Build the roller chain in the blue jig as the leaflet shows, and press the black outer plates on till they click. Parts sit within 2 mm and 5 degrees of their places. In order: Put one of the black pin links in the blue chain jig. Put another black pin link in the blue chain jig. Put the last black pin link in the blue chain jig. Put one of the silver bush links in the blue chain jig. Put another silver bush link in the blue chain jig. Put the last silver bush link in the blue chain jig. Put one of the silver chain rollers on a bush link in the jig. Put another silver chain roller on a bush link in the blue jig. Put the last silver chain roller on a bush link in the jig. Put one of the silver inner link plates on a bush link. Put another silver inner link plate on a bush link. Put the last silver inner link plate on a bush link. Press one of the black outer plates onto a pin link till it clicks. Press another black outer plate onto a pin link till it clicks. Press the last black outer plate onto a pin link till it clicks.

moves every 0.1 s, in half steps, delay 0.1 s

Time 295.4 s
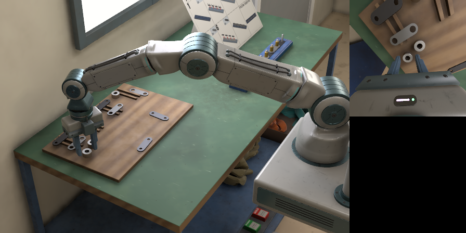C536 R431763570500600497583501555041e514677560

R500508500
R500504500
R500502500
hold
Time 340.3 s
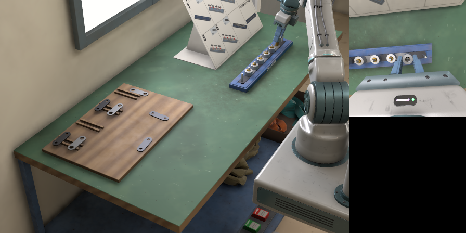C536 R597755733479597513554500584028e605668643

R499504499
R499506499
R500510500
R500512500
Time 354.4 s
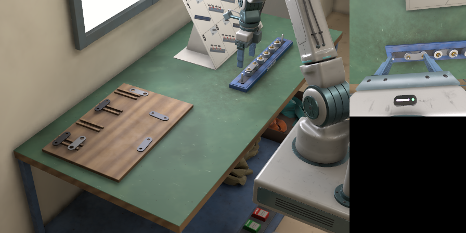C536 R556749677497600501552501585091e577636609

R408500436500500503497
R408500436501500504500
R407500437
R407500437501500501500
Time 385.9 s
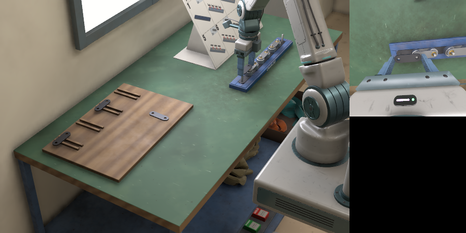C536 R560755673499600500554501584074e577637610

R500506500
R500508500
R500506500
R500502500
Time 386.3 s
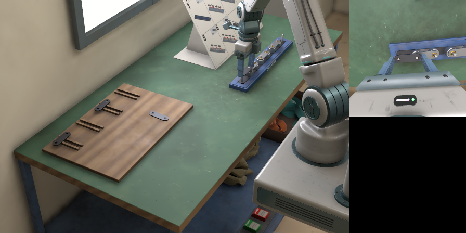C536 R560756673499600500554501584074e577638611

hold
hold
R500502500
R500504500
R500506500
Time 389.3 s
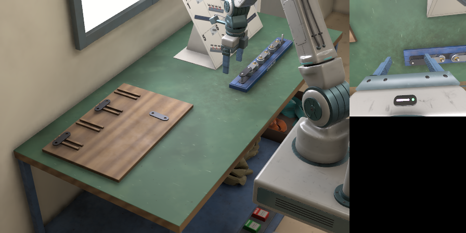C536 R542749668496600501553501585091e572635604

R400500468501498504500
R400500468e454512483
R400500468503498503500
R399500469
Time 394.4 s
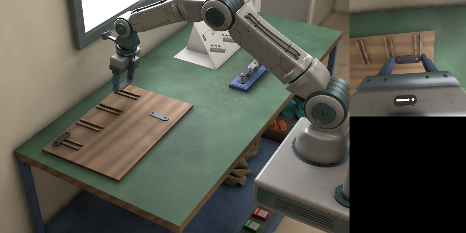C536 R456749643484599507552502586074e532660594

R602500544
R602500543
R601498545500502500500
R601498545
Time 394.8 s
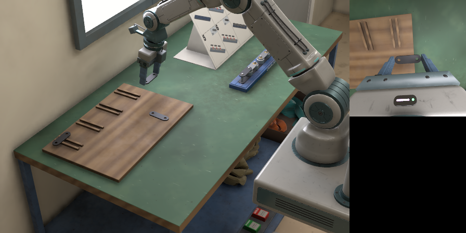C536 R477749653484599507552502586074e544649598

R602500546
R602500546
R602500544
R601500542
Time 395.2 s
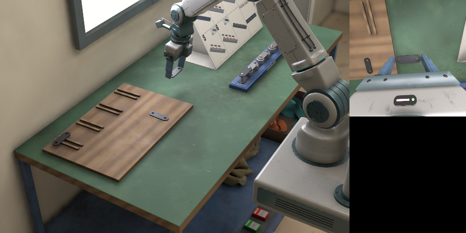C536 R499749663484598508552502585074e555643602

R601500545
R601500545500502500500e543488517
R602498544
R601498545
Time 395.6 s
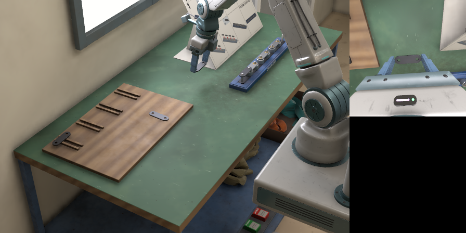C536 R523749673484598508553502585074e568639607

R601500545
R601500545
R601500542
R601500542
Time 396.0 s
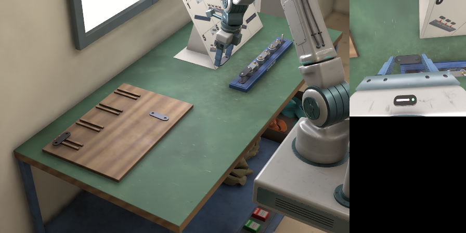C536 R542749682484598508553502585074e576638611

R601504545500502500500
R598506545
R590514539
R576518533
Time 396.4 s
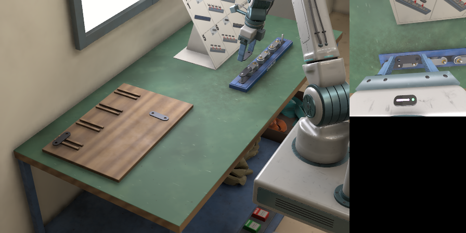C536 R565750692484598508553502585074e588640618

R549516522
R527510511
R511504503
hold
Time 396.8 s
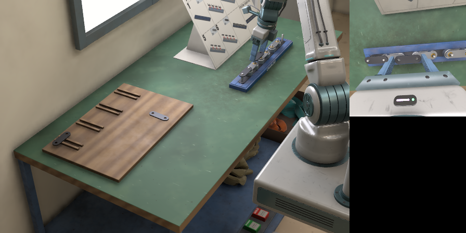C536 R572753695484598508553502585074e591642621

hold
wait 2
R497502500
R496504501500502500500
R499506501
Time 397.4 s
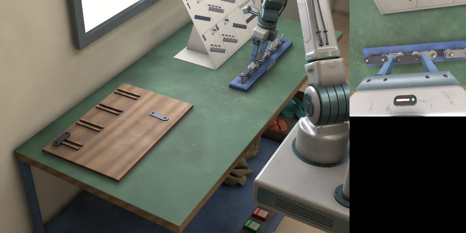C536 R572753696484598508554502584074e591642621

R500506500
R500508500
R500506500
R500506500
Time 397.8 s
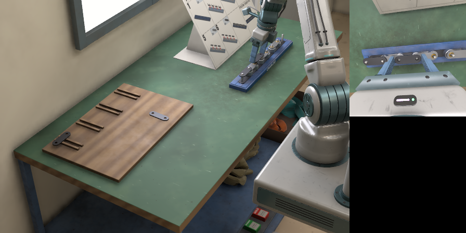C536 R572755696484598508554502584074e591643622

R500506500
R500508500
R500508500
hold
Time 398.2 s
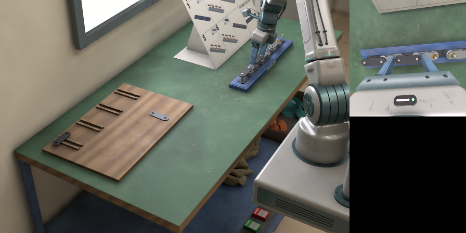C536 R572756696484598508554502584074e591644623

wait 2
R500502500
R500504500
R500508500
R500510500
R500510500
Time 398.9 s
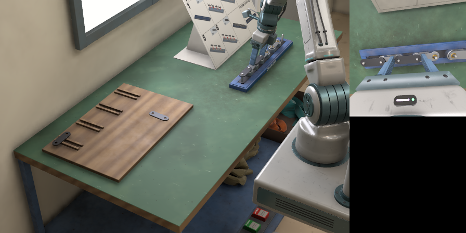C536 R572757696484598509554502584074e591644623

R500512500
R500514500
R500512500500500500500
R499510499
R499506499
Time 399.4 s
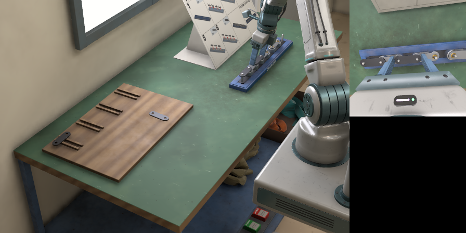C536 R572757696484598509554501584074e591644623

R499504499
R500502500
R500500500
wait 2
R500500500500500500514
R499500499500500500512
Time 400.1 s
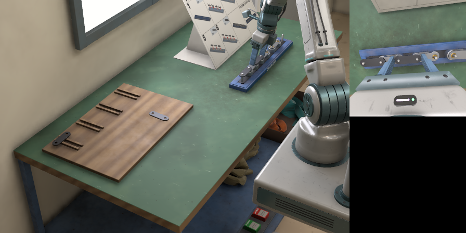C536 R572757696484598509554501584079e591644623

hold
hold
R500498500
R500492500
R497480500500498500500
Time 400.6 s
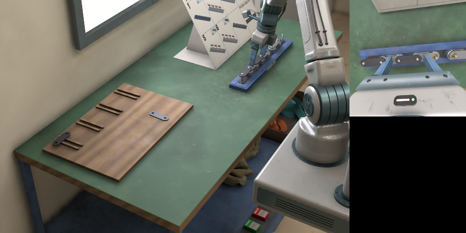C536 R572756695484598509554501584086e591643622

R492466494499492499500
R478464480499484499500
R460474464499474499500
R443486452499466496505
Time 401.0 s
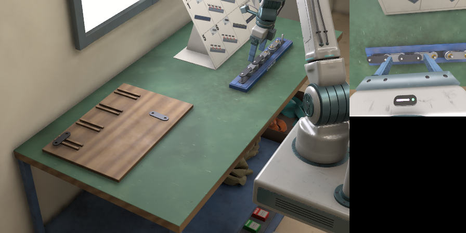C536 R569750693484598507547501588086e590640618

R431494442499464496500
R424498434499464496500
R424500434499466496497
R424500434499466496500
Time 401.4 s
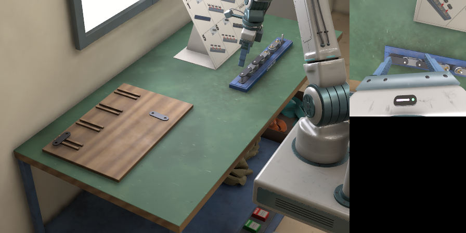C536 R556749682485599503525501597091e586637614

R424500434499466496500
R422500433499464496500
R424500434500464497500
R424500434500466497500
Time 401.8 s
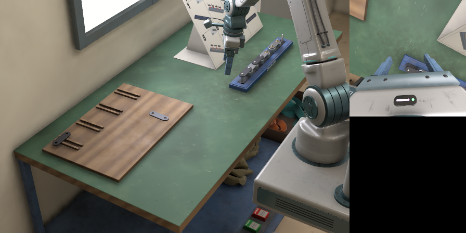C536 R538749666489599499496501600088e579635607

R424500434500466497500
R422500433500464497500
R424500434502464496500
R424500434502466496500
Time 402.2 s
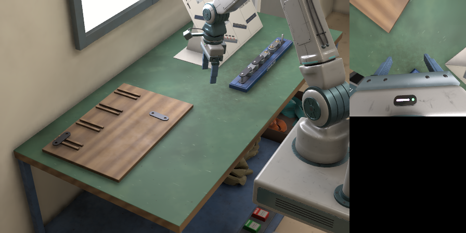C536 R522749651492600497470500596088e572635603

R421500434502466496500
R422502433502464496500
R424506434502464496500
R424514434501466499500
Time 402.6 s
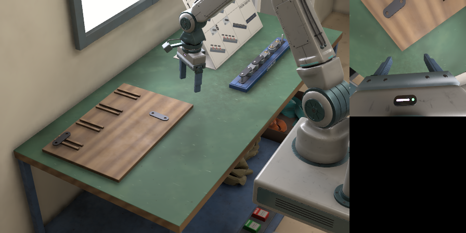C536 R507749639495600497450500586088e566636600

R424526434501466499500
R429534437503464497500
R436536445503464497500
R452530458503470497500
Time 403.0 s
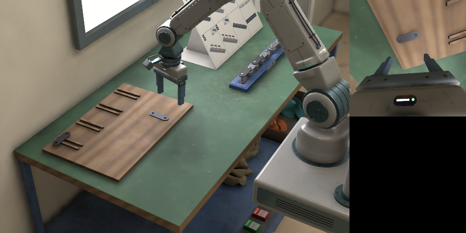C536 R490755623499600498427500568088e553642598

R471518475501480499500
R486508488501490501500
R496502496501496501500
hold
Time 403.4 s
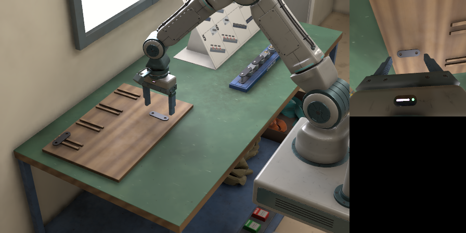C536 R484758619499600499419500558088e549644598

R501500501
hold
hold
R499508501
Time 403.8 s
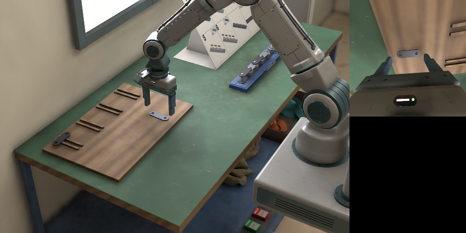C536 R484758619499600499418500558088e549644598

R497518500e487508498
R497524500
R497526500
R499522501
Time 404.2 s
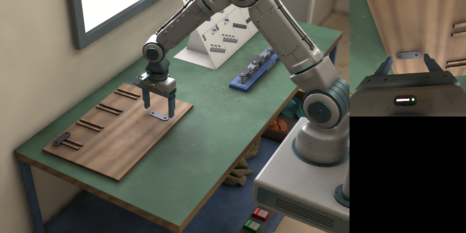C536 R483762619499600499418500558088e547646598

R500516500
R499510499
R500506500
hold
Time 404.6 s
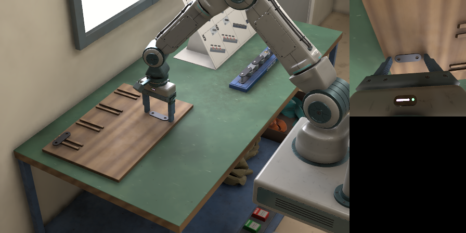C536 R483765619499600499418500558088e545648599

R501500501500498500476
hold
hold
hold
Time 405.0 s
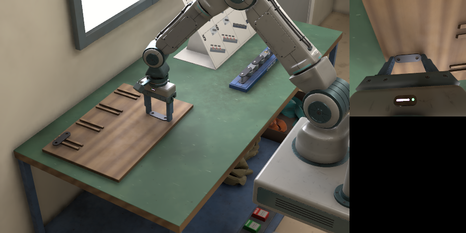C536 R483765619499600499418500557074e546648599

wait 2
R500494500
R500484500500502500500
R504464504500506500500
R514446514500510500500
R535438531500520500500
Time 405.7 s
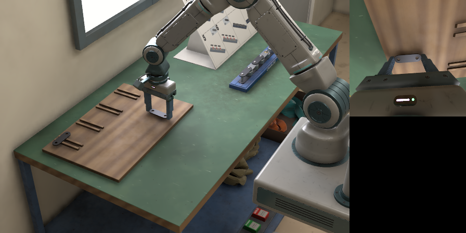C536 R484762619499600499419500559074e547646598

R553440549500528500500
R569456564499532499500
R577476573499532499500
R582490577500532500500
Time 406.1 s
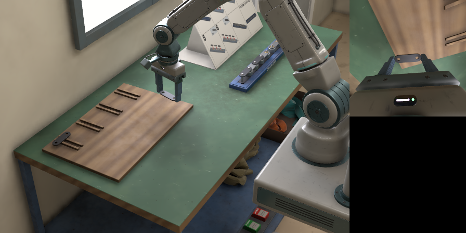C536 R496750631500600499433500574074e559638598

R583496578500532500500
R584498577500532500500
R584500577500532500500
R582500577500532500500
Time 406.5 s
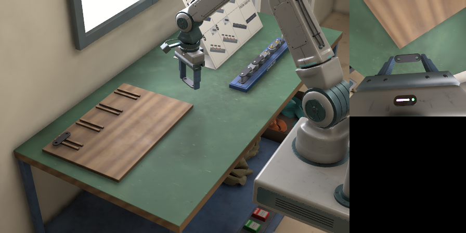C536 R511749645499600499450500587074e566636602

R582500577500532500500
R583500578501532499500
R582500577501532499500
R582500577500532500500
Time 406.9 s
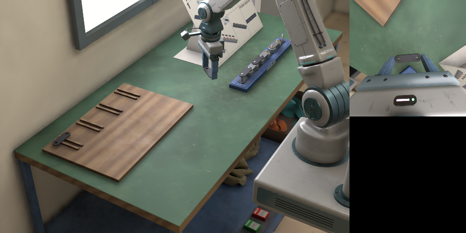C536 R531749664499600499475500597074e573637609

R582500577500532500500
R584498577500532500500
R582498577501532499500
R582500577501532499500
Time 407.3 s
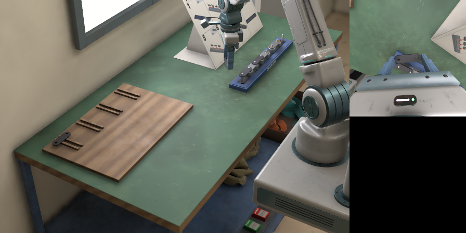C536 R549749681499600499499501600074e579641616

R582500577500532500500
R582500577500532500500
R582500577500532500500
R580504576501530499500
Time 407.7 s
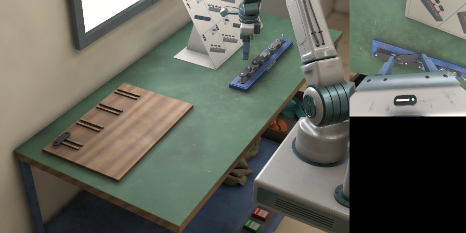C536 R566749697499600499522501597074e584647625

R580508576503530500500
R573514568501532501500
R561518558500530500500
R540516539501524499500
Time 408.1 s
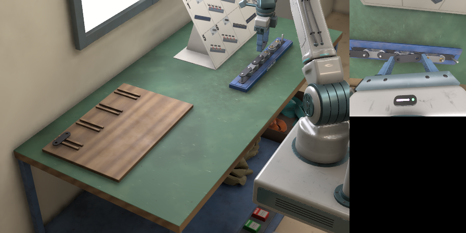C536 R582751713498600499544501590074e590657634

R519510520501516499500
R510502507
hold
hold
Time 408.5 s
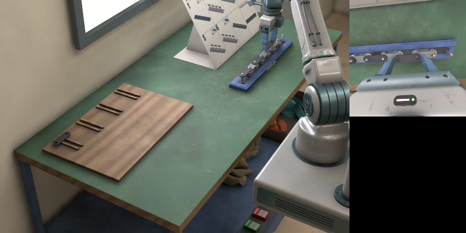C536 R586753717499600500553501585074e590659636

hold
R499502499
R501506499500502503500
R501508499
R501506499
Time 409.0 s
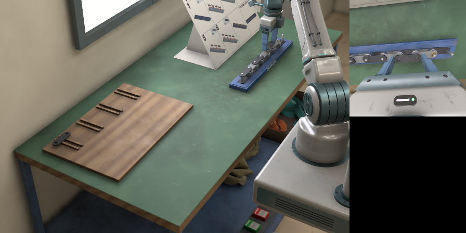C536 R587754717498600500554501584074e591659636

R499506499
R499506499
R500506500
R500504500
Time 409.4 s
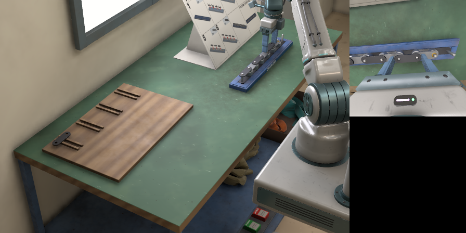C536 R587756716498600500553501584074e591660637

R500504500
R500508500
R500508500
hold
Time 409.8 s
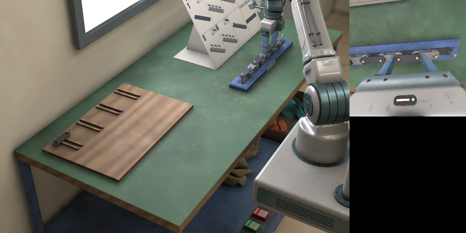C536 R587757717498600500554501584074e591660637

hold
R500504500
R500506500
R500508500
R500510500
R499512501
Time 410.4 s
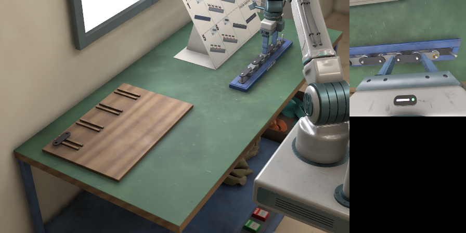C536 R587757717498600500553501584074e591661637

R499514501
hold
hold
R500510500
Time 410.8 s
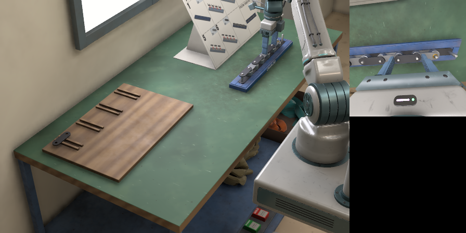C536 R587757717498600500554501584074e591661637

R500506500
R500504500
R500502500
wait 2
R500502500500500500514
R500502500500500500512
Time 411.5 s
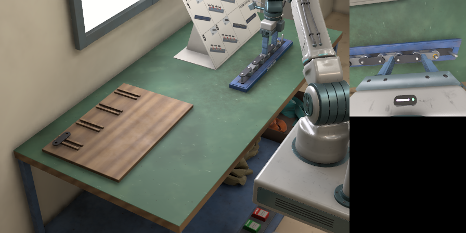C536 R587757717498600500553501584075e591661637

hold
hold
R499498501
R497490500
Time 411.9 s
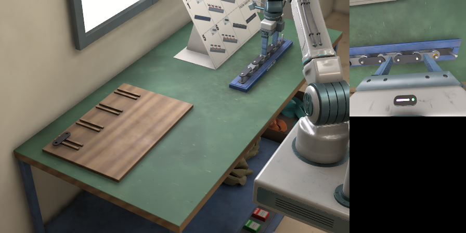C536 R587757717498600500554501584086e591661637

R494476497
R490460493
R476458481501500501500
R456470468503500503500
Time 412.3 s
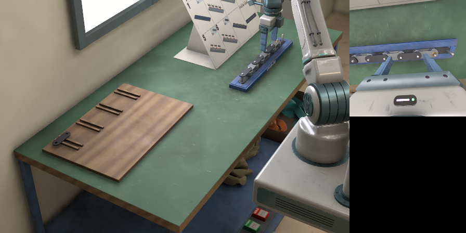C536 R584751715498600501553501585086e590656634

R433482453501500504505
R418492443501500504500
R412498437501500504497
R411500436
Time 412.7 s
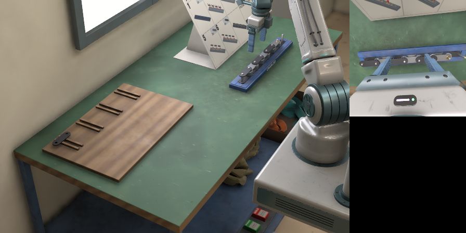C536 R570748705495600502553501585091e586650628

R411500436503500503500
R411500438503500503500e460476458
R411498438501500504500e461480459
R410500437501500504500
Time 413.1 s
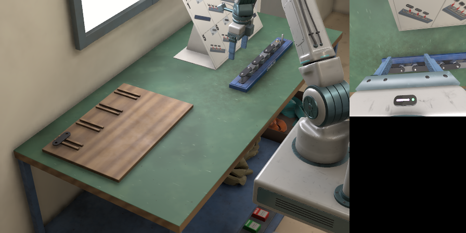C536 R549748690493600504553501585088e576643617

R411500436501500504500
R411500436501500504500
R410500437501500504500
R410500437
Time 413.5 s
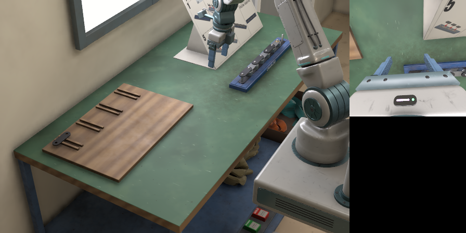C536 R530748676490599505553501585088e569640609

R411500438503500503500
R411500438503500503500
R410500437501500504500
R410500437501498504500
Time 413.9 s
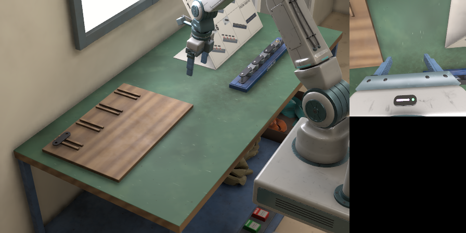C536 R511748662488599506553501585088e561639602

R410500437501498504500
R410500437501500504500
R410500437503500503500
R410500437504500504500
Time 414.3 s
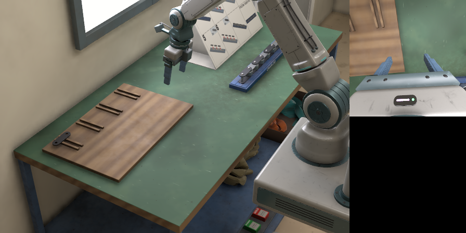C536 R491748649485599508553501585088e553640595

R410500437
R412500437501500504500
R410500437501498504500
R410498437501498504500
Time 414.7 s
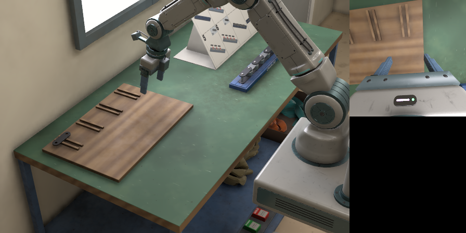C536 R472748635483598509553501585088e544644588

R410500437501500504500
R411500436503500506500
R411500436
R410500437503500503500
